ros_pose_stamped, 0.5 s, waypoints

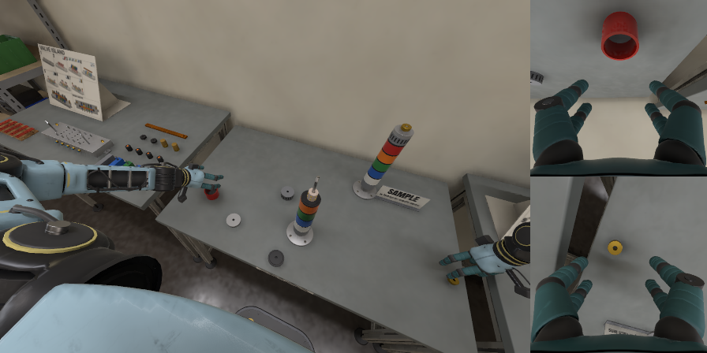R 513 -444 78, 1 1 -100, -46 89 1, 80, tips 19 -48 131, 19 48 131, -19 48 131, -19 -48 131. L 479 429 111, 69 -7 -72, 9 100 0, 80, tips 18 48 131, 19 -48 131, -19 -48 131, -19 48 131. Base. Camera 123 31 714, 57 26 -78, 41 -91 0
right_pose: {position: {x: 0.5126, y: -0.4439, z: 0.0779}, orientation: {x: -0.238, y: 0.971, z: 0.005, w: 0.005}}
right_gripper: {position: 0.0801}
right_thumb: {thumb_x: 0.0188, thumb_y: -0.0480, thumb_z: 0.1313}
right_index: {index_x: 0.0186, index_y: 0.0484, index_z: 0.1310}
right_middle: {middle_x: -0.0186, middle_y: 0.0477, middle_z: 0.1312}
right_ring: {ring_x: -0.0186, ring_y: -0.0476, ring_z: 0.1309}
left_pose: {position: {x: 0.4787, y: 0.4292, z: 0.1108}, orientation: {x: 0.043, y: 0.926, z: -0.018, w: 0.375}}
left_gripper: {position: 0.0800}
left_thumb: {thumb_x: 0.0181, thumb_y: 0.0483, thumb_z: 0.1313}
left_index: {index_x: 0.0186, index_y: -0.0479, index_z: 0.1315}
left_middle: {middle_x: -0.0186, middle_y: -0.0479, middle_z: 0.1311}
left_ring: {ring_x: -0.0186, ring_y: 0.0478, ring_z: 0.1314}
base: {forward: 0.0000, left: 0.0000, turn_left: 0.000}

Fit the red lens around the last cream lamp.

right_pose: {position: {x: 0.5144, y: -0.4528, z: 0.0746}, orientation: {x: -0.236, y: 0.972, z: -0.003, w: 0.002}}
right_gripper: {position: 0.0799}
right_thumb: {thumb_x: 0.0188, thumb_y: -0.0481, thumb_z: 0.1313}
right_index: {index_x: 0.0186, index_y: 0.0478, index_z: 0.1305}
right_middle: {middle_x: -0.0186, middle_y: 0.0478, middle_z: 0.1316}
right_ring: {ring_x: -0.0186, ring_y: -0.0474, ring_z: 0.1314}
left_pose: {position: {x: 0.4781, y: 0.4294, z: 0.1109}, orientation: {x: 0.043, y: 0.926, z: -0.018, w: 0.375}}
left_gripper: {position: 0.0806}
left_thumb: {thumb_x: 0.0181, thumb_y: 0.0485, thumb_z: 0.1313}
left_index: {index_x: 0.0186, index_y: -0.0483, index_z: 0.1314}
left_middle: {middle_x: -0.0186, middle_y: -0.0473, middle_z: 0.1315}
left_ring: {ring_x: -0.0186, ring_y: 0.0480, ring_z: 0.1317}
base: {forward: -0.0001, left: -0.0001, turn_left: 0.000}
